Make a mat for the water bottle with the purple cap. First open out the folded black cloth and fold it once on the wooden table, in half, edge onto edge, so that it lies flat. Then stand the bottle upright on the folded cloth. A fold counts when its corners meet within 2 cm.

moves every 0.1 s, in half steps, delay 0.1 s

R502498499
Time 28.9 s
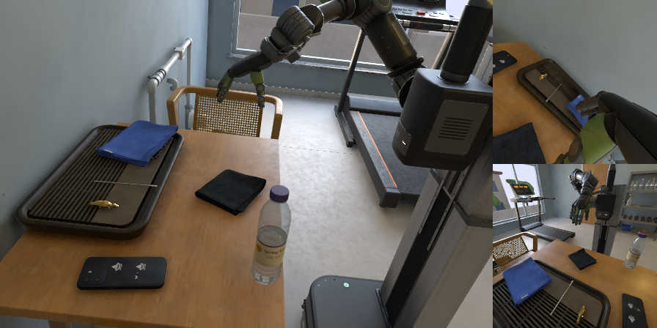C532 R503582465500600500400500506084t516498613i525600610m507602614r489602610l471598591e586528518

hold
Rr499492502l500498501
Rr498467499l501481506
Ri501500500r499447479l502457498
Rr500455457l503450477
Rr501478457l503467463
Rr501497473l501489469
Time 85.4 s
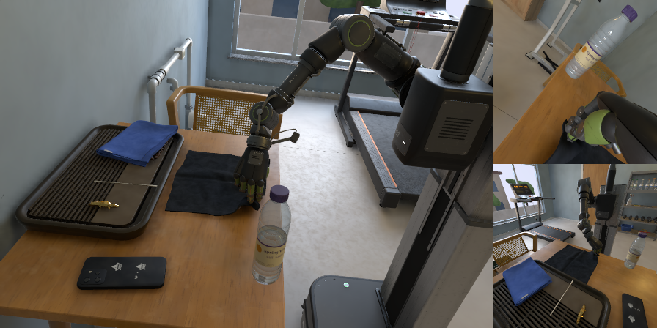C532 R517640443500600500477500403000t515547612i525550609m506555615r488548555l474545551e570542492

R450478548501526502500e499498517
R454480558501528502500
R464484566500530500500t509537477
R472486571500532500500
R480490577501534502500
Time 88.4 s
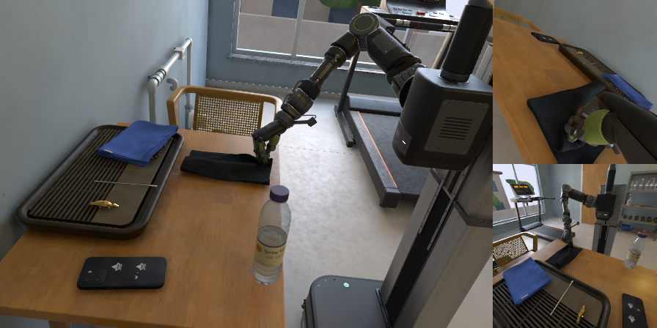C532 R526644498498596473406489468000t514546612i525550609m506555615r488548555l474545551e599551550

R503506512459500503500
R503506512462500503500e512538516
R502506511466500503500
R503502508475502502500
hold
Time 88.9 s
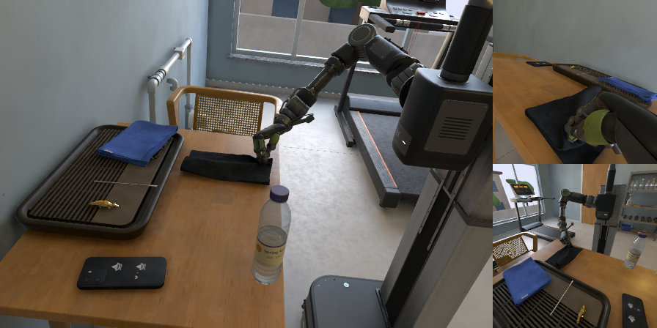C532 R527645501496583444406478473000t514546612i525550609m506555615r488548555l474545551e602560555

hold
R501500497
hold
hold
hold
hold
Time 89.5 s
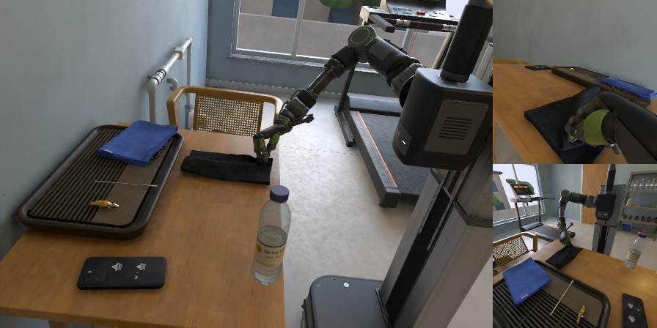C532 R527645501496581441406477475000t514546612i525550609m506555615r488548555l474545551e602561555

R501498502t508533481i496489494m498482489r500500501
R500498504t505516492i500502501m500497496r500498502l501499503
R500500507t503493500i502517504m501514499r500499505l500499503
R502500506t502480502i501523504m500514499r500499505l500499505
R503500508t502475502i500518503m500518499
R502498506t500480502i499513501m500511500l500500503
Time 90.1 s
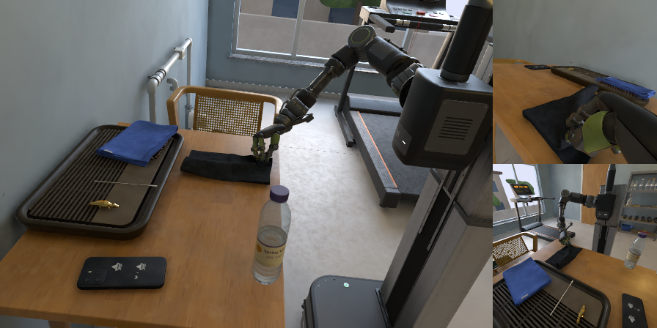C532 R527645503496581442406477475013t517537612i526565613m507567614r488547560l474544555e602561555

R500498507t499490501r500500503l500500502
R500496507t499497500m500501500
R501488513t500501500
R502478518
R500468522503500501500t500501500
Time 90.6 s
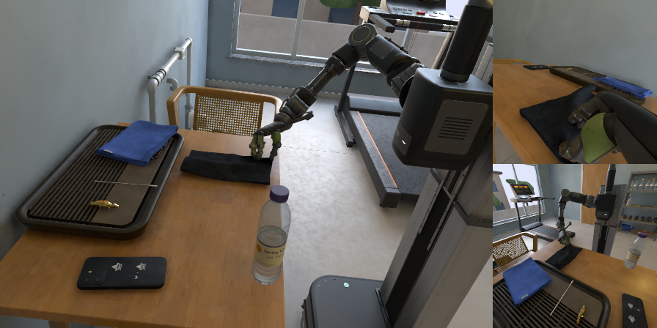C532 R527644506496581441406477475033t516524613i525571614m507576614r488547563l474544558e603560555

R497464521507502500500
R493468512518506498500
R489474498527510494500
R486480490536512493500
R485482488538512492500
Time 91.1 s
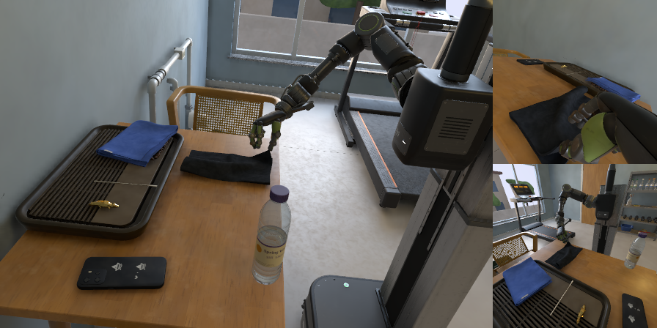C532 R525637509495588453404482477032t516525613i525571614m507576614r488547563l474544558e604550552

R485482488539514494500
R485482488539514494500
R485482488539514494500
R485482488536512493500
R488486489532510494500
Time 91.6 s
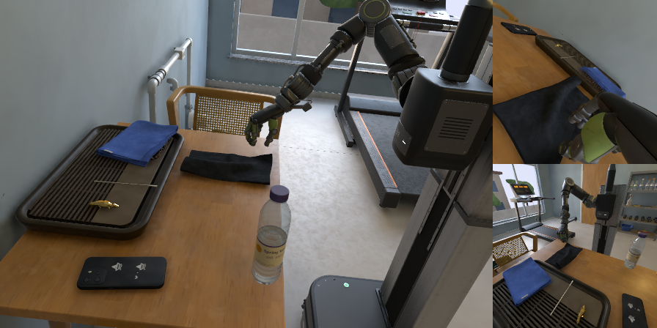C532 R521633508496599485401494484032t516525613i525571614m507576614r488547563l474544558e601539544

R491488489526508495500
hold
R498496497506502501500
hold
hold
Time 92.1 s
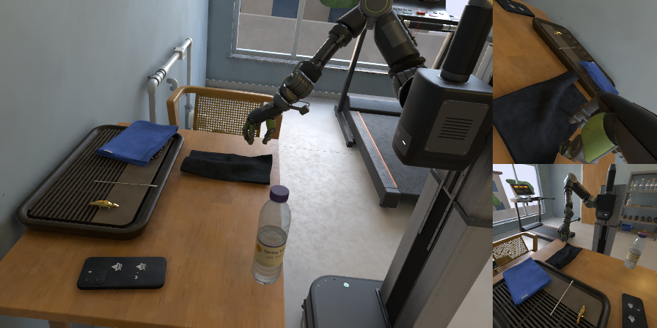C532 R520631507498600500401498489032t516525613i525571614m507576614r488547563l474544558e596532536

hold
R495500496500510500500t500499500i500505500m500501500
R485502495500520500500
R475504495500532500500
R470504493502538499500
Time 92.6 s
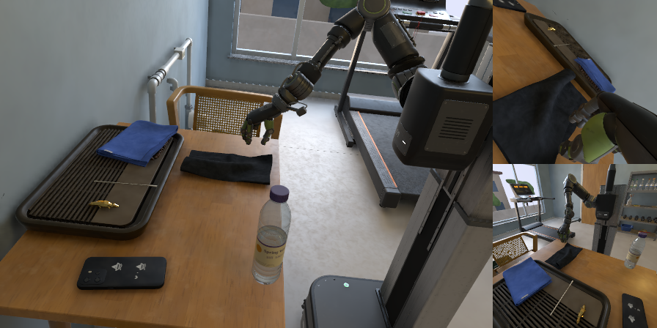C532 R518632506498600500400498497034t516524613i525573614m507576614r488547563l474544558e595533536

R467504493500542500500e460506471
R467504493500542500500
R467506493500542500500
R468504494500542500500
R470504493501542502500
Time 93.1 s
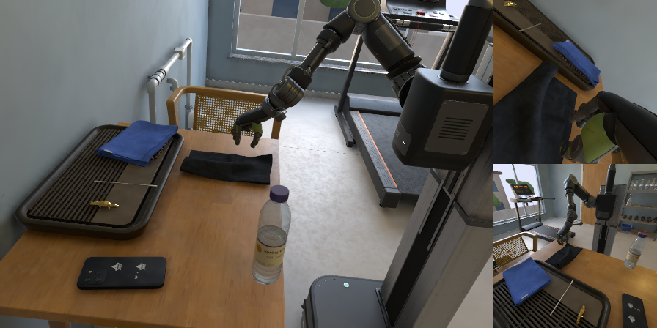C532 R510633505499600500405499533034t516524613i525573614m507577614r488547563l474544558e585535529

R470504493501542502500
R467504493500542500500
R467504493500542500500
R467504493500542500500
R469506492503542501500
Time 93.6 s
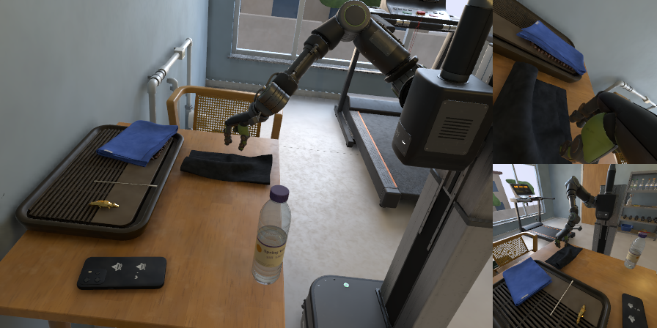C532 R501635504499600501424499564034t516524613i525573614m507577614r488547563l474544558e576539520

R467504493503542501500
R467504493500542500500e467542467
R468504494500540500500
R468506494500542500500
R469504492501542502500
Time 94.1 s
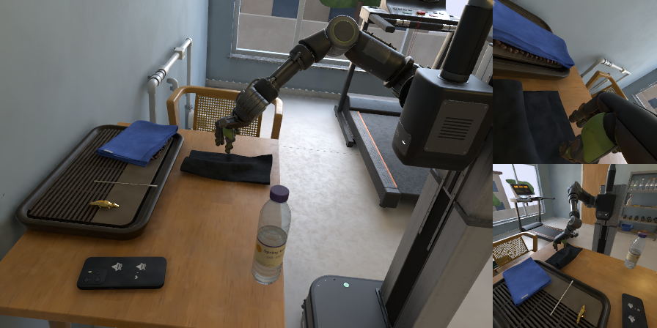C532 R493636503500600501451499587034t516524613i525573614m507577614r488547563l474544558e568548510

R469504492501540502500
R475502495501534502500
R481502496500528500500
R489500498500516500500
hold
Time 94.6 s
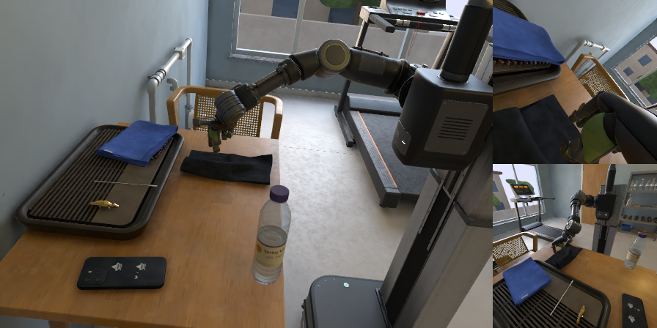C532 R487638501500600502480499598034t516524613i525573614m507577614r488547563l474544558e562562499

R500498500501500502500
hold
hold
R495506503
R487516509
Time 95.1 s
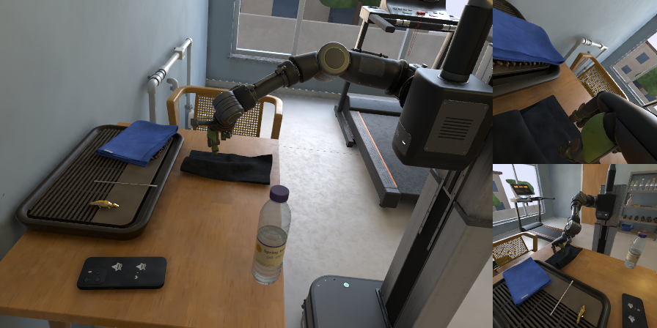C532 R486638501500600502480498598034t516524613i525573614m507577614r488547563l474544558e562563498

R480528513501500502500
R480534513
R487530509
R495522503
R500510500
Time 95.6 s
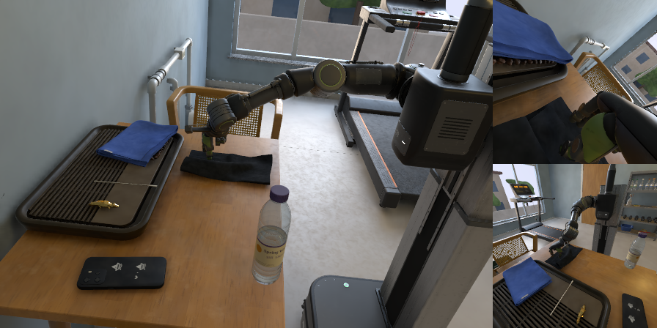C532 R482645504500600502480498598034t516524613i525573614m507577614r488547563l474544558e561574495

hold
hold
R502498499
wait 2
R502500499
R502502499
R502504499
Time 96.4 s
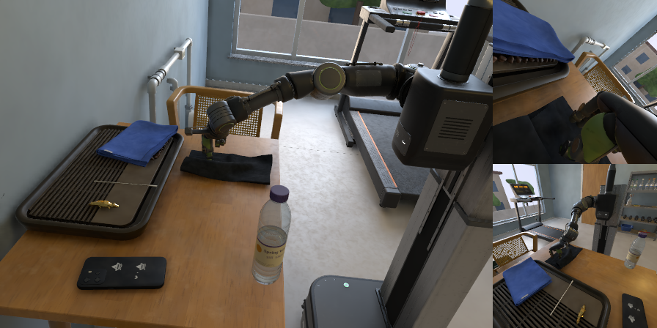C532 R482646504499600502480498598034t516524613i525573614m507577614r488547563l474544558e561576494

R502504499
R502504499
R502504499
R502504499
R502504499
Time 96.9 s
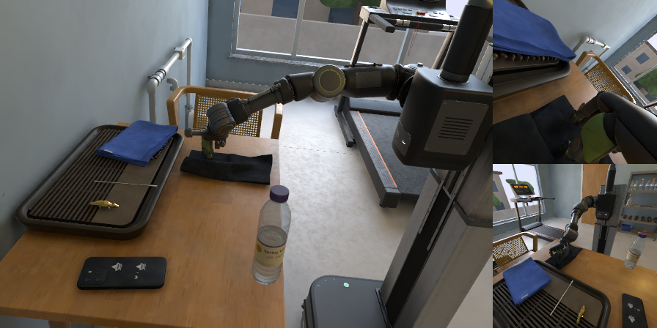C532 R482647504499600502480498598034t516524613i525573614m507577614r488547563l474544558e561577494

R502498499
hold
hold
R502498499
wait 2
Rt500504500i501496500m500497500
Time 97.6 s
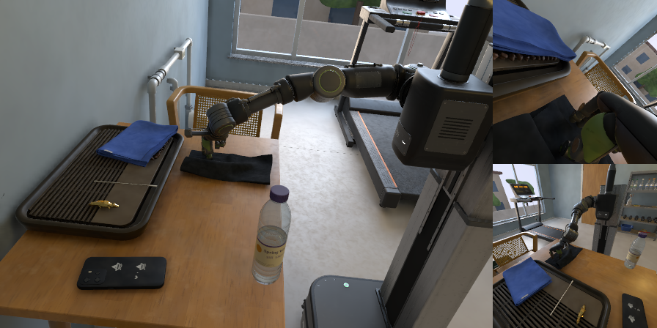C532 R482647504499600502480498598034t516524613i525573614m507577614r488547563l474544558e561577494

Rt500506500i501494500m500496500
Rm500496500
Rt500505500i500495499m500496500
Rt500505500m500496500
Rt500505500m500496500
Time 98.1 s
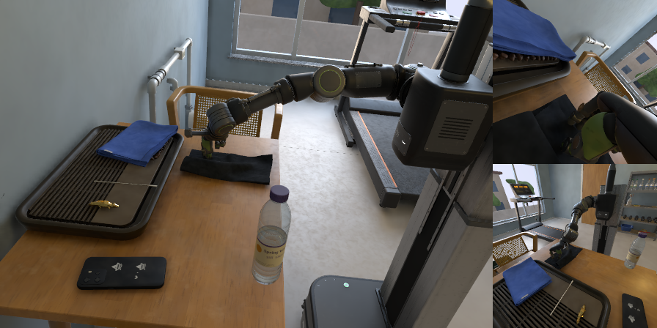C532 R482647504499600502480498598023t516530614i526566613m507571614r488547563l474544558e561577494

Rt500506500m500496500
Rt500506499i500501500m500495500
Rt500506499m500495500
Rt500506500i500506501m500495500
Ri500506501m500495500
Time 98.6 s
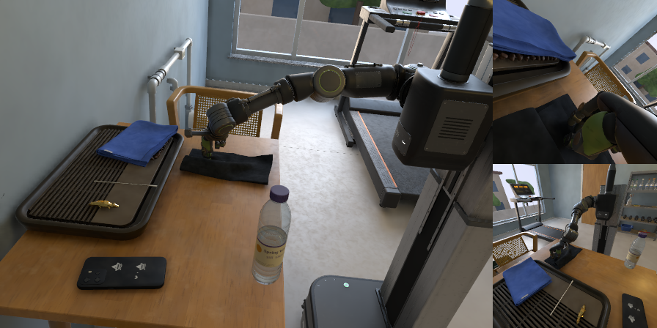C532 R482647504499600502480498598012t516537613i526566613m507565614r488547563l474544558e561577494

Rt500505500i500506501m500495500
Rt500506499m500495500
Ri500502500m500494500
Rt500504499i500501500m500494500
Rt501506499m500493499
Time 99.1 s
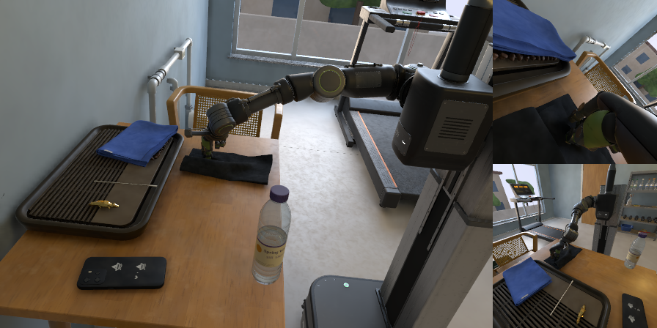C532 R482647504499600502480498598007t516542613i526572614m507559615r488547563l474544558e561577494

Rm499492499
Rm499495499
Rt501512496i500494499m499492496
Rt504527488i499486498m498485492r500500498l500500498
Rt507539477i498481496m497478487
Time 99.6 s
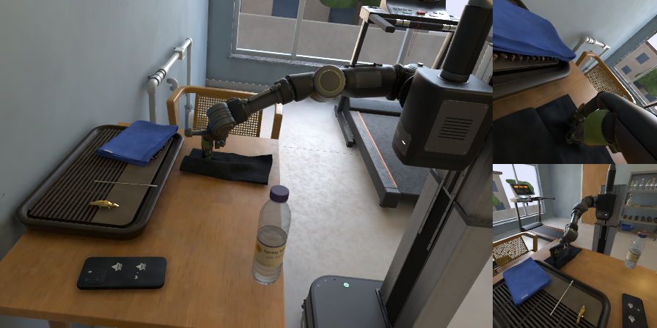C532 R482647504499600502480498598002t516543613i525567613m508557616r488547563l474544558e561577494

Rt508541474i498484495m496475486r500500498l501500498
Rr500500498l501500498
Rr500500498
Rr500500498l500500498
R502494503r500500498l500500498
R503490508r500500498
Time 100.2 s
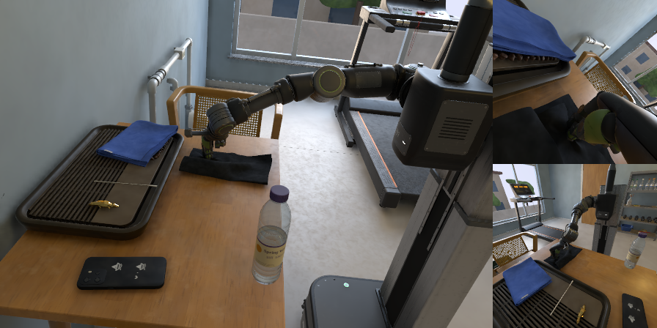C532 R482647504499600502480498598000t516547612i525561612m507556616r488547560l475544554e561577494

R503486512r500500498l500500498
R505486511t508537476r500500498
Rr500500498
R503494501l500501499
Rr500501499
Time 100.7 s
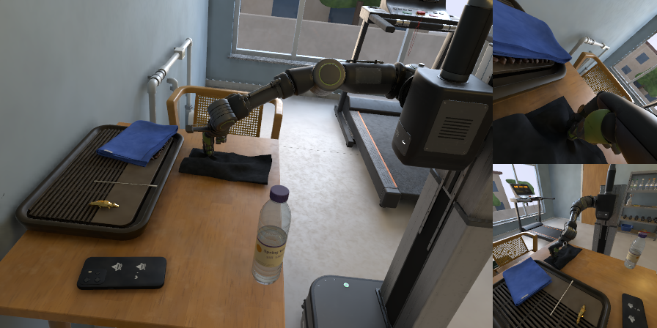C532 R482645506499600502480498598000t515548611i525561612m507555616r488547557l475544552e561573496

Rr500501499
hold
Rl500501500
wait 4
R502500506
R503500512
R503502519
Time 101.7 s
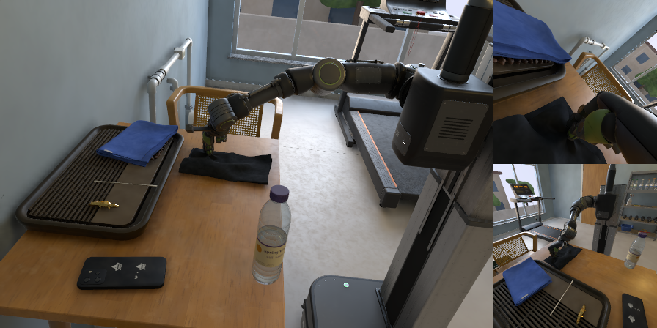C532 R482645507499600502480498598000t515548611i525561612m507555616r488548556l474546551e561573497

R504502521
R504502521
R504500517
hold
R501498502
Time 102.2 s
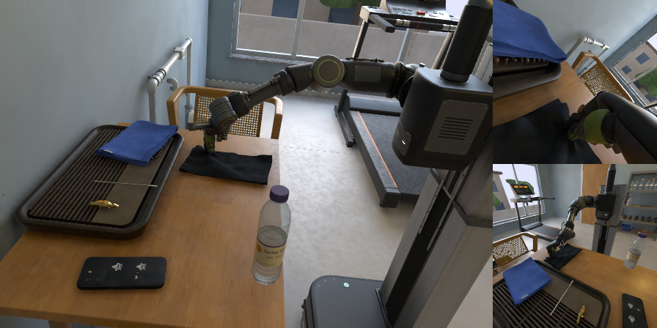C532 R483646512499600502480498598000t515548611i525561612m507555616r488548556l474546551e561572500

hold
R502498499
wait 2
Rt507532480i499489496m497480487
Rt504516492i499497499m500495496r500500502l501499503
Rt501492500i500506501m500510498r500498504l500499504
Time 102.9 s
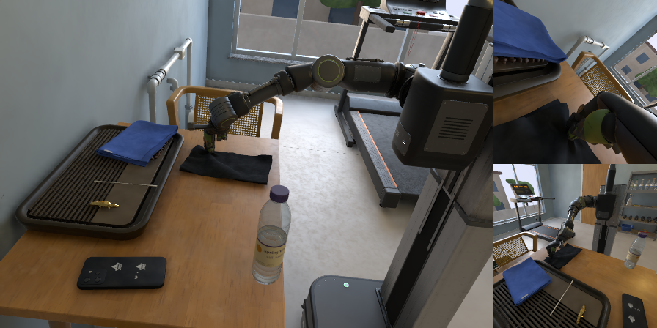C532 R482646512499600502480498598000t516549611i526562612m507556616r488548556l474546551e561572500

Rt500481502i500509501m500516499r500499504l500499504
Rt500476502i500509501m499515499
Rt499483502i500505501m500509500r500500502
Rt500493501m500502500l500500501
Rt500499500i500499500r500500504l500499503
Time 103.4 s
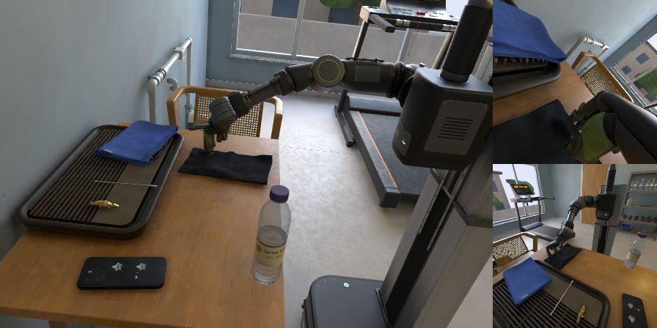C532 R482646512499600502480498598028t516528613i525572614m507572614r488546560l474545555e561572500

R502492499t500501500r500500503
R503478498
R508462495500498500500
R515450490500492500500
R522448483500482500500
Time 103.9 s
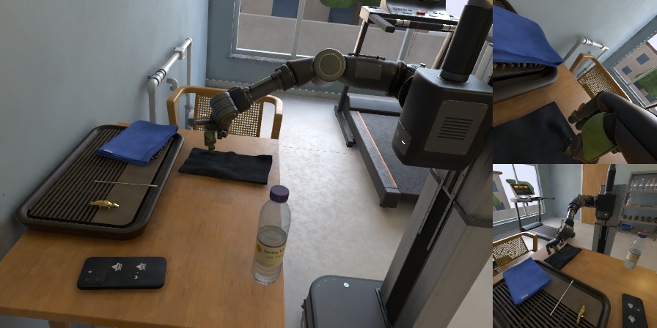C532 R483641512499600502479498598027t516529613i525571614m507572615r488546564l474544558e561568501

R529448472499472498500
R531456466499468498500e526428529
R528462470499472498500e523444525
R521476477500480500500
R511486488500490500500
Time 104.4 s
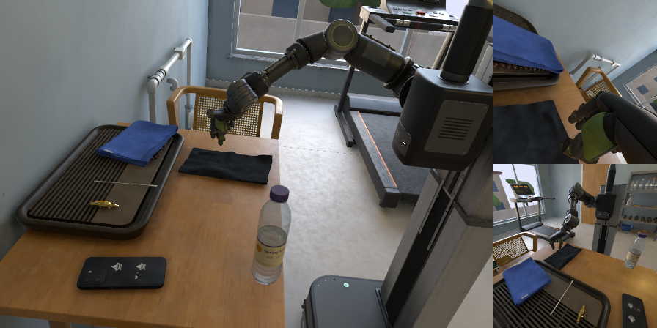C532 R490631506499600502458498591026t516529613i525571614m507572615r488546564l474544558e566550507

hold
hold
hold
Rt500499500i500502500
Rt500493501i500509500m500505501r500498505
Rt500482502i500520499m500515502r500498523l500499511
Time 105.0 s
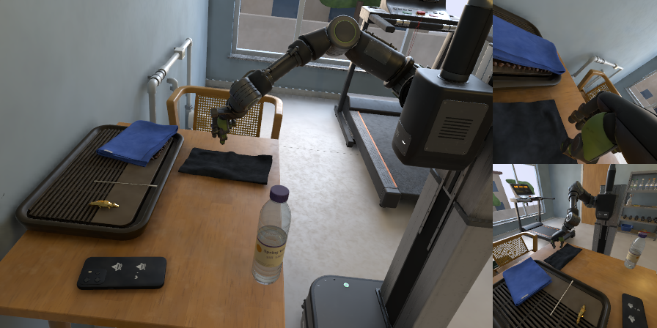C532 R490630505499600502456498590027t516528613i525571614m507572615r488546564l474544558e567548508

Rt500474501i500523498m500523501r499518543l499509530
Rt500476499i500522496m500523499r499545542l497536536
Rm500517498r500551524l496554521
R502498499i500507498r502540504l495544504
Rr502520497l500521495
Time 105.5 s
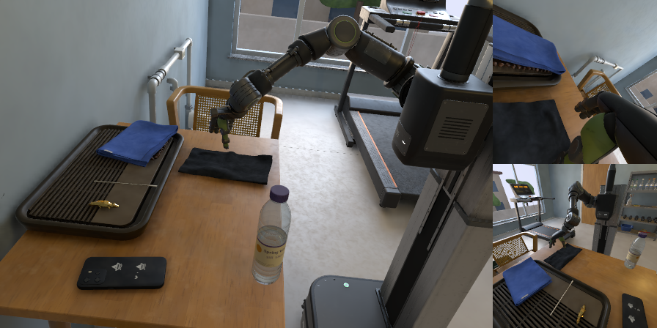C532 R490630505499600502456498590083t516500614i525599610m507600615r487588613l471584596e567548508

Rr501509497l501508496
R503498491497498502500
R509496477492492505500
R516494459482486509500
R521490444475482513500
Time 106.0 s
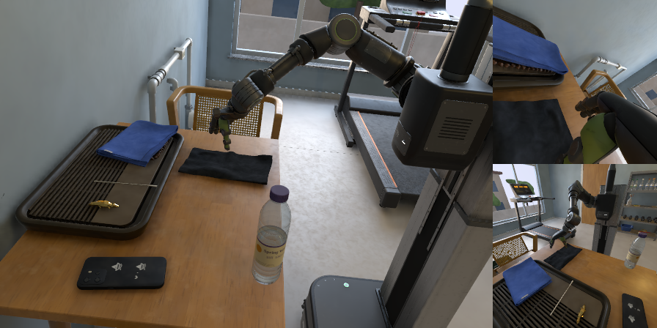C532 R491630502497600498453500588084t516498613i525600610m507602615r489599611l471598591e568547509

R523490433470480517500
R526490429470478517500e526474533
R526492429470478517500
R524492430469478518500
R523494433468478516500
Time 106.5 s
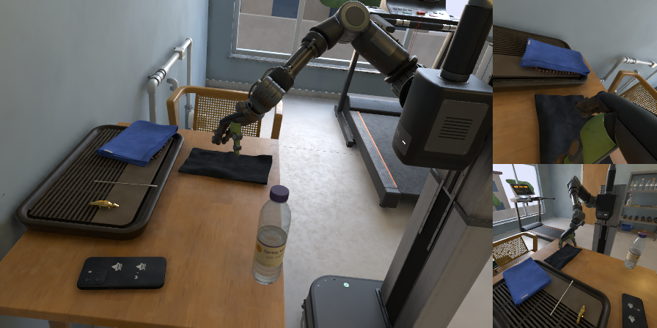C532 R496628485486595472437513577084t516498613i525600610m507602615r489599611l471598591e574540515

R523494433469478515500
R524494430470478517500e511500524
R524494430470478517500
R524494430468478516500
R524494430468478516500
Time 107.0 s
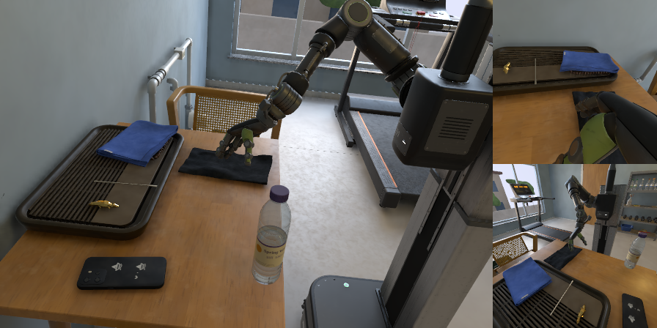C532 R502626468482582446422521559084t516498613i525600610m507602615r489599611l471598591e577538521

R525496427469478518500e495564555
R523496428470478517500e493588564
R521496432470478517500e496600560
R521494432469478518500e499606550
R522496431469478518500e502610539
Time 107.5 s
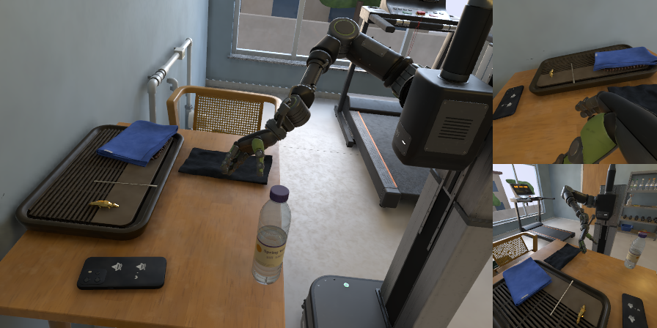C532 R508625450485562423410523536084t516498613i525600610m507602615r489599611l471598591e576554533

R520494430469478518500e503612527
R521496432470478517500
R518498439474482515500e520638506
R515496445475484513500e531644497
R515500445474484515500e538644481
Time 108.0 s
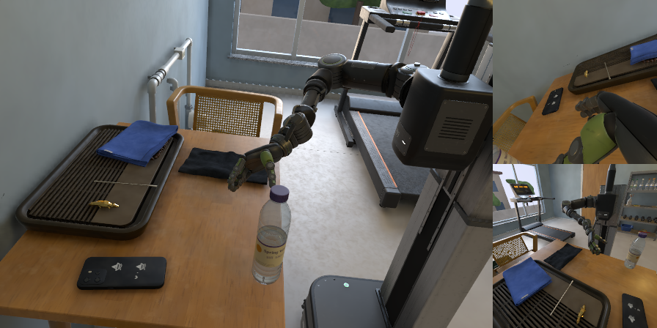C532 R513623433494540409403517514084t516498613i525600610m507602615r489599611l471598591e576581538

R518498436471480518500e531620463
R518498432469480518500e526604452
R518496429469480518500e519584445
R517498437474482515500e513562446
R514498448479486511500
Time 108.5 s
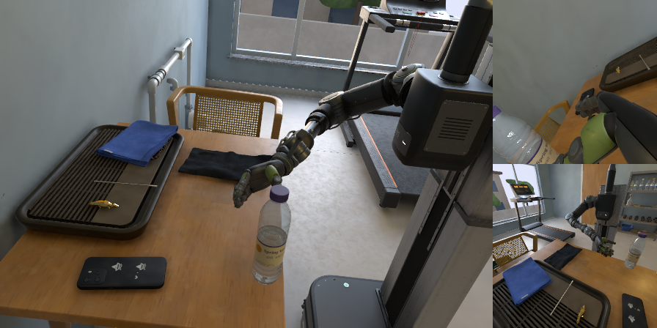C532 R518622418506516402400505495084t516498613i525600610m507602615r489600611l471598591e583608529

R509498470485492507500
R506498487
hold
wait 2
R501500497
hold
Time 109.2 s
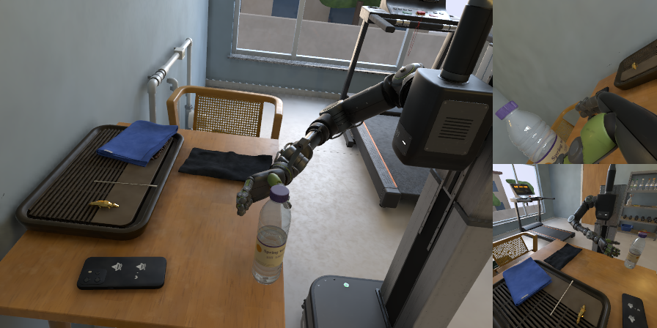C532 R519621412511508401401500489084t516498613i525600610m507602615r489600611l471598591e584614523

R503500486
R506502472
R508506450
R510508434
R511506429e504530436
